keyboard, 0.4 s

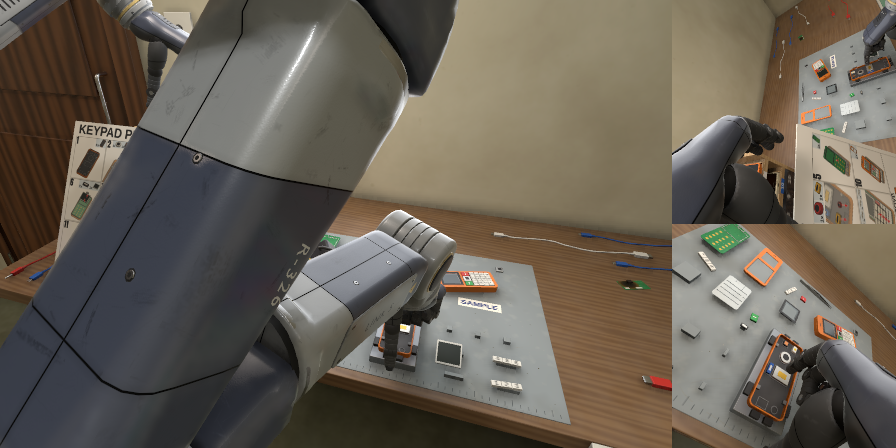R 93 420 410, -1 100 -5, 32 5 95, 62, tips 15 -5 124, 15 99 125, 6 43 74, -10 40 66, -22 39 59. L -254 142 675, 0 100 0, -99 0 -14, 96, tips 15 12 123, 21 -106 124, 4 -106 125, -13 -107 122, -28 -104 102. Base. Camera 1294, 0 49 87, 100 -1 0

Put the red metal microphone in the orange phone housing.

R> a38 r6 w11 i1 q10 x17 thumb 0 12 -5 index 0 -13 -6
